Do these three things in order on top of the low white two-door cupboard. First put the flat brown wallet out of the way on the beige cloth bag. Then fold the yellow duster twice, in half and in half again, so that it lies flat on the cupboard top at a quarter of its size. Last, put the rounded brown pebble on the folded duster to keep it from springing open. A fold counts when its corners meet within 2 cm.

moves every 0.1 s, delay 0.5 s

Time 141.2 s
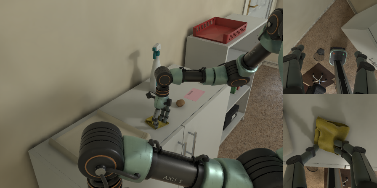C532 R520692492498600498556503583040t500461646i512519646m488518646e601633497 L480636322500600500491500600126t500575645i512426647m488426647e555604329

R502491500
R501487500
R501487499
R501491499
hold
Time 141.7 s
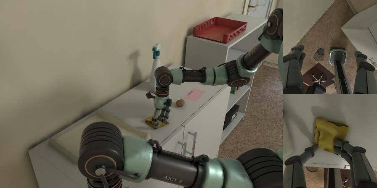C532 R520692492498600498556503583042t500459646i512519646m488518646e601633497 L480636322500600500491500600126t500575645i512426647m488426647e555604329

hold
hold
R502496500500494500500t500502500i500519500m500519500
R502493500501488500500t500499500i500521500m500521500
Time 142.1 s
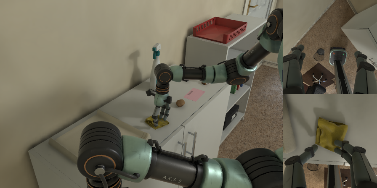C532 R520688492498600498556503583042t500459646i512519646m488519646e601632499 L480636322500600500491500600126t500575645i512426647m488426647e555604329

R502490499501484500500t500499500
R502490499501482500500
R503489499501481499500
R503490499501482499500
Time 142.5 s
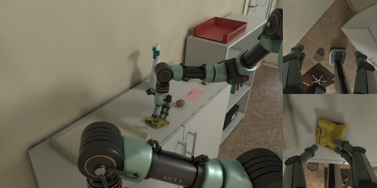C532 R520688492498600497555503583043t500459646i512520647m488519646e601632499 L480636322500600500491500600126t500575645i512426647m488426647e555604329

R502490499501483500500m500501500
R502492499501485500500
R502495500
R502497500500497500500
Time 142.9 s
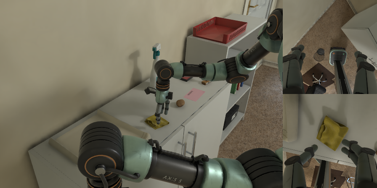C532 R521684492499600499533502594063t500459646i512539647m488539646e601631500 L480636322500600500491500600126t500575645i512426647m488426647e555604329

hold
R501499499500500500500
R501499499
R501495499e498497497 L502495499e499493500
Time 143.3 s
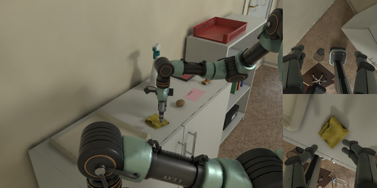C532 R521681491500600500511500599064t500459646i512540646m488540646e600630501 L480636322500600500491500600126t500575645i512426647m488426647e555604329

R502488500e498490498 L502488499e499487500
R502485500e498487498 L502485499e499484500
R502488499e498490497 L502488500e499487500
hold
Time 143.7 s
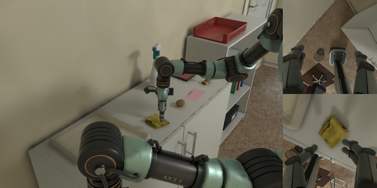C532 R521681492500600500510500600064t500459646i512540646m488540646e600630501 L480636322500600500491500600126t500575645i512426647m488426647e555604329

hold
L501500499
hold
hold
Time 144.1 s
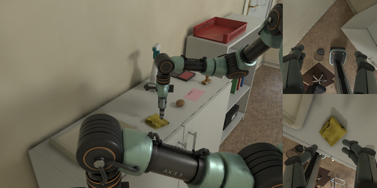C532 R521676492500600500510500599064t500459646i512540646m488540646e600626501 L480631322500600500491500600126t500575645i512426647m488426647e555600329

R507499507499494500500t500499500i500501500m500501500
R512500515498488500500
R515501521497484500500
R516502523496482500500
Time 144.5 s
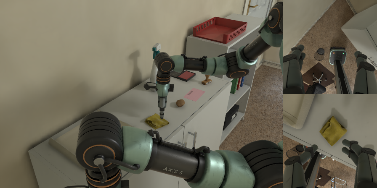C532 R521676491500600500510500599064t500459646i512540646m488540646e600625501 L480631322500600500491500600126t500575645i512426647m488426647e555599329

R516502524496481500500
R517502524497481500500
R516502522497481500500
R517502523496481500500
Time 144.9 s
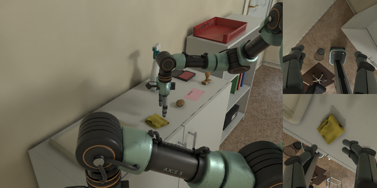C532 R524676495500600498498502600065t500458646i512540646m488540646e603622505 L480631322500600500491500600126t500575645i512426647m488426647e555599329

R517501523496481500500
R517501523497481500500
R517502523497481500500
R517502523496481500500
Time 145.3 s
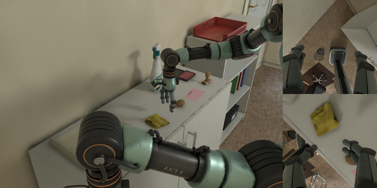C532 R532678507502600493468508594065t500458646i512541646m488540646e609608519 L480631322500600500491500600126t500575645i512426647m488426647e555599329

R517501523496481500500
R517501523497481500500
R517501523497481500500
R516502522497482500500
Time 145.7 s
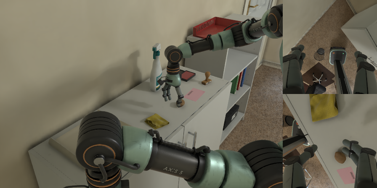C532 R537679515504599489446512583065t500458646i512541646m488540646e611600524 L480631322500600500491500600126t500575645i512426647m488426647e555599329

R514505518500484501500
R512510513504488504500
R508515506510493508500
R505518501513497510500
